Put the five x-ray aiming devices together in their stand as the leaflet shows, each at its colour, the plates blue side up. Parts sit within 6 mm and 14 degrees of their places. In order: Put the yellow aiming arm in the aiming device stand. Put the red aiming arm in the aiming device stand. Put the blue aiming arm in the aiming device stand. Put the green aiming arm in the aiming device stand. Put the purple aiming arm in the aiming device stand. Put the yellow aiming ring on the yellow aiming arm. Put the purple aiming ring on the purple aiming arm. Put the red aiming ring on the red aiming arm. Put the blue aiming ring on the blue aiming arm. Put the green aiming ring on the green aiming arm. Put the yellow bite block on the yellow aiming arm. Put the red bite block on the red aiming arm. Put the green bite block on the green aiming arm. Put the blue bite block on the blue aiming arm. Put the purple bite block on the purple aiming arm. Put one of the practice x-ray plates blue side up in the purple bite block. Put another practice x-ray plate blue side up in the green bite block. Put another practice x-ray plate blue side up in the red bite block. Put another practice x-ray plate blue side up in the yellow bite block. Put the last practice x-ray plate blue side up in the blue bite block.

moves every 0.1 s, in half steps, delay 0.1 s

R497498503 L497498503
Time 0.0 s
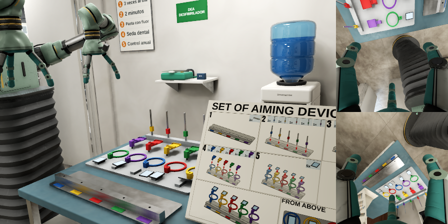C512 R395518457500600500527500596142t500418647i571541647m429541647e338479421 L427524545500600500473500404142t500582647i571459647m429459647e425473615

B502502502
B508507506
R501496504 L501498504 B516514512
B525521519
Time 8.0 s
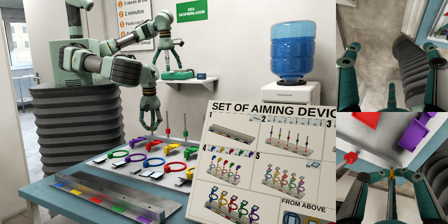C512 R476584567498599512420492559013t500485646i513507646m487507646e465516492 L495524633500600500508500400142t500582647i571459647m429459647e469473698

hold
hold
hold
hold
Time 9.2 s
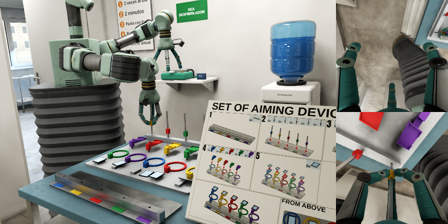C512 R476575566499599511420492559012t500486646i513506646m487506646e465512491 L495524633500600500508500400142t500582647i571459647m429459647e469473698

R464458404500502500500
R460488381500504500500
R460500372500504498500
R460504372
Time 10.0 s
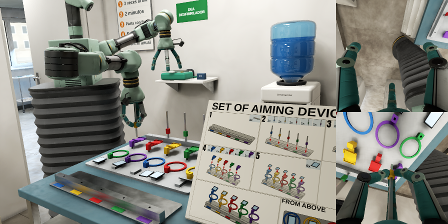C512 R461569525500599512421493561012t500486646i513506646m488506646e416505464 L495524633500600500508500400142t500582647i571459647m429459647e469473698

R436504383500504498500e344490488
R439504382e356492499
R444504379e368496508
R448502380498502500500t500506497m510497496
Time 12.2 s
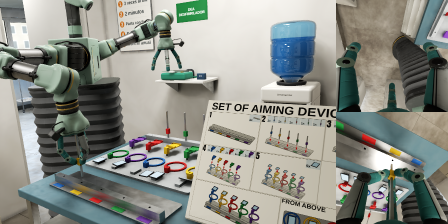C512 R431575454504599512425495566012t500486645i513507646m488507646e364498470 L495524633500600500508500400142t500582647i571459647m429459647e469473698

R495510497497510505500
R495512497
R496510499
R498508501
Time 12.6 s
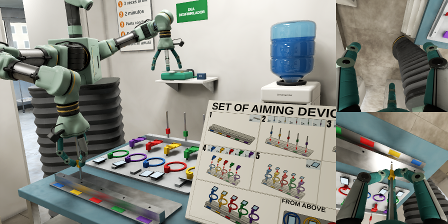C512 R431577454502599510427494569012t500486645i513507646m488507646e365499470 L495524633500600500508500400142t500582647i571459647m429459647e469473698

R497508503
R497510503500500500500
R498512501
hold
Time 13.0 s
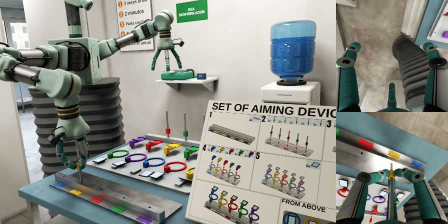C512 R431579454502599510428494569012t500486645i513507646m488507646e366499469 L495524633500600500508500400142t500582647i571459647m429459647e469473698

hold
hold
hold
R497506503
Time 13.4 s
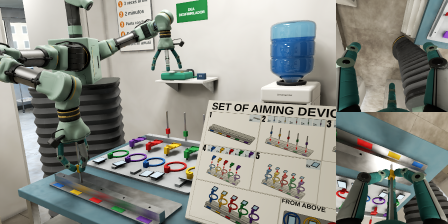C512 R431581454502599510428494569012t500486645i513507646m488507646e366500469 L495524632500600500508500400142t500582647i571459647m429459647e469473698

R497514503e509514496
R500520502e509518496
R500518502
R498512501
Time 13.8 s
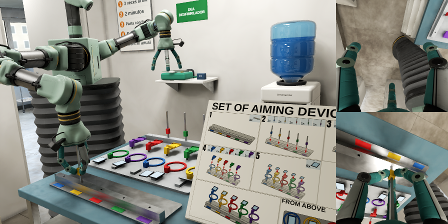C512 R431584454502599510428494569012t500486645i513507646m488507646e367502469 L495524633500600500508500400142t500582647i571459647m429459647e469473698

Rt500504498i492497497m507497497
Rt500502499i497499499m502499499
Rt500499500i501500500m499500500
Rt500498500i502501500m498501500
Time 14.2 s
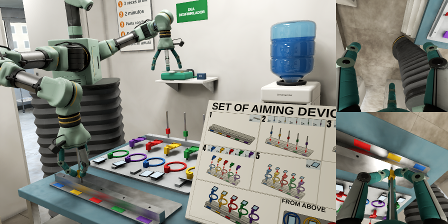C512 R431585454502599510428494569013t500486645i513507646m487507646e366502469 L495524633500600500508500400142t500582647i571459647m429459647e469473698

Rt500497500i503502500m497502500
Rt500496500i503502500m497502500
Rt500495501i504503500m495503500
Rt500495501
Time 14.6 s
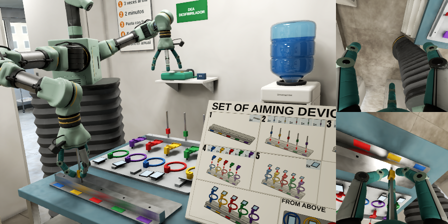C512 R431585454502599510428494569022t500481646i517509646m483509646e367502469 L495524632500600500508500400142t500582647i571459647m429459647e469473698

Ri503502500
hold
Rm499501500
hold
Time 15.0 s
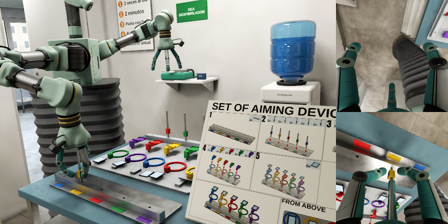C512 R431585454502599510428494569029t500478646i520511646m481511646e367502469 L495524633500600500508500400142t500582647i571459647m429459647e469473698

hold
R500476502t500498500i501501500m499501500
R500452502
R498416501
R499392504e490464506
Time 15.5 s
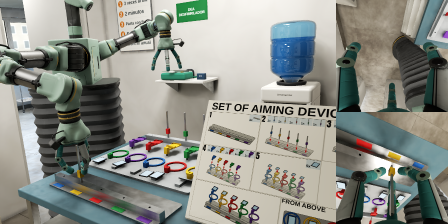C512 R431580454502599510428494569032t500476646i521512646m479512646e366501469 L495524632500600500508500400142t500582647i571459647m429459647e469473698

R503376511e492460506
R512380526
R530412555500498502500
R549448584498496501500
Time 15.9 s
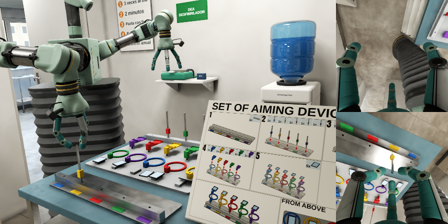C512 R432560456502600510428495569032t500476647i521512646m479512646e364494471 L495524633500600500508500400142t500582647i571459647m429459647e469473698

R565480605498494501500
R569494612e562518476
R568498614498496500500e572526475
R568498616496496499500e587528474
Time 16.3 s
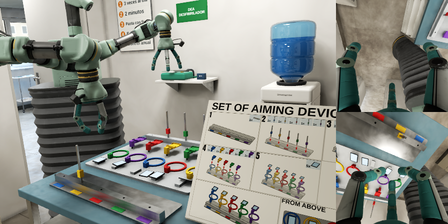C512 R443557473501600508426495567032t500476647i521512646m479512646e371493468 L495524633500600500508500400142t500582647i571459647m429459647e469473698

R566498613496496499500e603528476
R566496613498496500500
R568498614498496500500
R568498614498494500500
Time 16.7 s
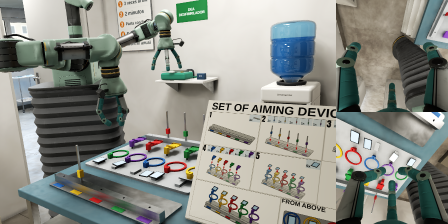C512 R455557493501600506424497565032t500476647i521512646m479512646e387497464 L495524632500600500508500400142t500582647i571459647m429459647e469473698

R568498614498494500500
R566498613498496500500
R566498615496496499500
R566498615496496499500
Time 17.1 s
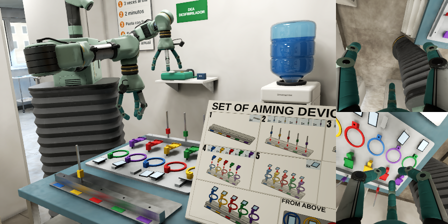C512 R468557512500600504422498563032t500476647i521512646m479512646e411502464 L495524633500600500508500400142t500582647i571459647m429459647e469473698

R568498616498494500500
R568498614498496500500
R568498614498496500500
R565498611496496499500
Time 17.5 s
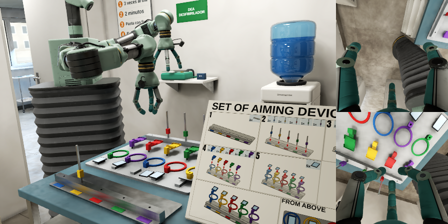C512 R482557534500600502421499561032t500476647i521512646m479512646e444507475 L495524633500600500508500400142t500582647i571459647m429459647e469473698

R561498604496496499500
R553498594498496500500
R542498572498496500500
R528498552
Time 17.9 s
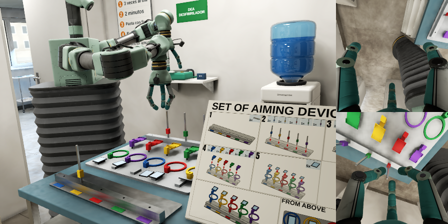C512 R491557549500600500419500559032t500476647i521512646m479512646e459509485 L495524633500600500508500400142t500582647i571459647m429459647e469473698

R516496529
R505496514
hold
hold
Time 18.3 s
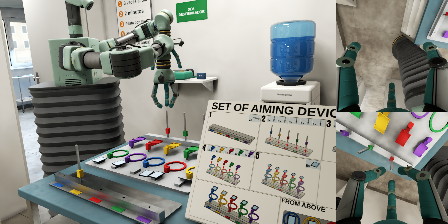C512 R494557554500600500419500558032t500476647i521512646m479512646e465509491 L495524633500600500508500400142t500582647i571459647m429459647e469473698

R498498501
hold
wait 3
R496518499t500501500i499499500
R496542499t500504498i495497498m505497498
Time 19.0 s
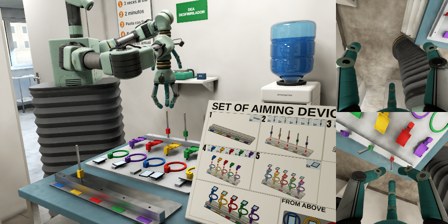C512 R494557554500600500419500558032t500476647i521512646m479512646e465509491 L495524633500600500508500400142t500582647i571459647m429459647e469473698

R496578499t500503500i498499500m502499500
R498600500t500501500i498499500m501499500
R498602500t500504499i495497498m504498498
R498590501t500500501i499500500m500500501
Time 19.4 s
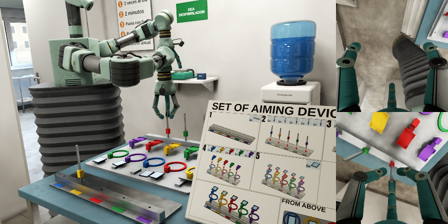C512 R494571554500600500419500558026t500478646i518510646m482511646e464516491 L495524633500600500508500400142t500582647i571459647m429459647e469473698

R497566503t500503499i497498499m504498499
R497548503t500499500i501501501m498501501
R498524501t500503499i497498499m503498499
Rt500500501i501500500m500500501
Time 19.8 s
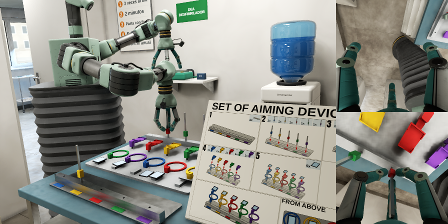C512 R494583554500600500419500558022t500480645i516509645m483510645e462523491 L495524633500600500508500400142t500582647i571459647m429459647e469473698

Rt500503499i497498498m504497498
R498498501t500501501i500500502m500500501
Rt500503501m502499501
Ri499500502
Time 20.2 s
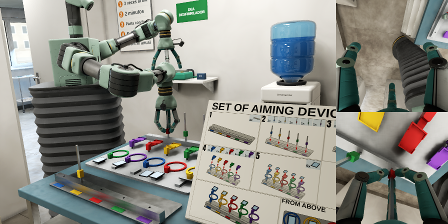C512 R494584554500600500419500558018t500483646i515508646m485508645e462524491 L495524633500600500508500400142t500582647i571459647m429459647e469473698

Rt500501500i499500500m501500500
Rt500503498i495497497m504498498
Rt500506497i491495495m508496496
Rt500508497i489494495m510494495
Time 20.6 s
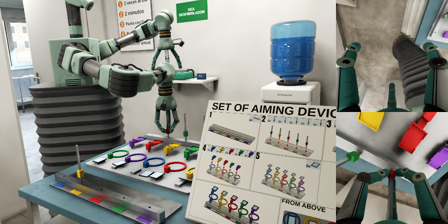C512 R494584554500600500419500558013t500486645i513507646m487507646e462524491 L495524633500600500508500400142t500582647i571459647m429459647e469473698

hold
hold
hold
Rm510496495
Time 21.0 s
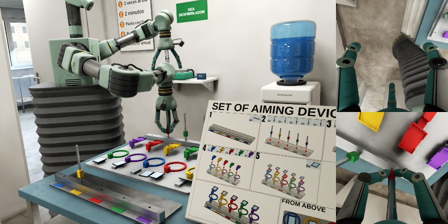C512 R494584554500600500419500558012t500487646i512507646m487507646e462524491 L495524633500600500508500400142t500582647i571459647m429459647e469473698

hold
hold
R498476501
R496450499
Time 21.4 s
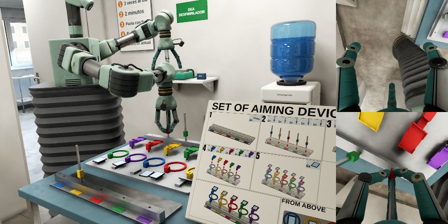C512 R494584554500600500419500558012t500487645i513507646m487507645e462524491 L495524633500600500508500400142t500582647i571459647m429459647e469473698

R492418490
R486404474
R472424439
R459458407
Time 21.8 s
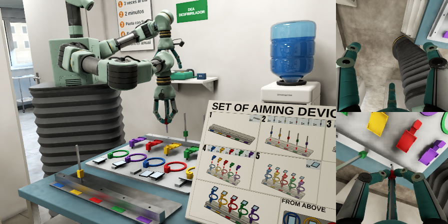C512 R493571551501600500419500558011t500487645i513507646m487507645e462518489 L495524633500600500508500400142t500582647i571459647m429459647e469473698

R450490385i489496494
R449504376
R449506376498500500500
R448506378
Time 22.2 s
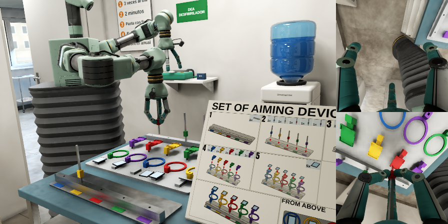C512 R485569531500600500419500558011t500487645i512507646m487507645e446513476 L495524632500600500508500400142t500582647i571459647m429459647e469473698

R448506380
R448506378498500500500
R448506378
R448506378
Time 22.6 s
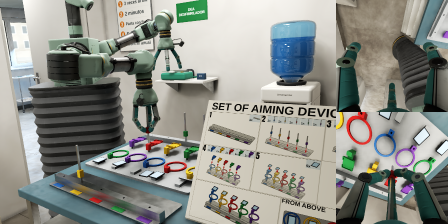C512 R476571507501600499419501558011t500487645i512507646m487507645e419506465 L495524633500600500508500400142t500582647i571459647m429459647e469473698

R446506377i490497495m511497495e397468483
R449506376498502500500e403472490
R448506378
R448506378
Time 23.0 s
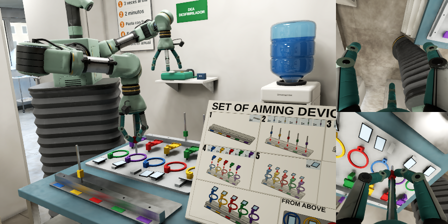C512 R467573485501600499419501559011t500488645i512507646m487507646e401500463 L495524632500600500508500400142t500582647i571459647m429459647e469473698

R446506377498500500500
R446506377
R448504378
R450504380499500498500e462492505
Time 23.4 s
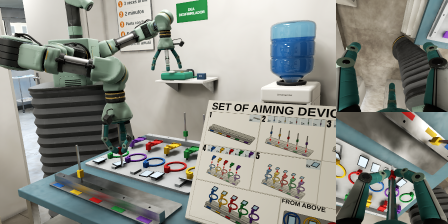C512 R458574463501600499419502559011t500488645i512507646m487507646e389495464 L495524633500600500508500400142t500582647i571459647m429459647e469473698

R452504387
R457504401
R466502421
R475502444
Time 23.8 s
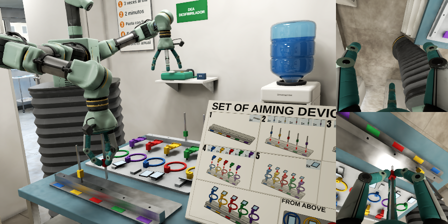C512 R450575445502600499419502559011t500488645i512507646m487507646e385494465 L495524632500600500508500400142t500582647i571459647m429459647e469473698

R485498469
R493496488498502500500t500504498i488497495
R496496499
hold
